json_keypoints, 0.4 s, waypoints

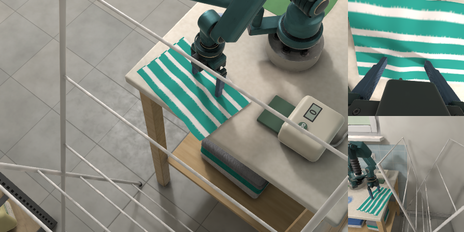R 86 -250 23, 0 0 -100, -84 -54 0, 80. Camera 670 -372 993, -45 2 -89, 11 99 -3
{"arm": {"points": [85.7, -250.0, 142.7, 127.8, -223.2, 22.7, 43.6, -277.2, 22.7]}}

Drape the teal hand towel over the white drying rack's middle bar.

{"arm": {"points": [85.5, -249.7, 131.9, 127.7, -223.1, 11.9, 43.5, -277.1, 11.9]}}
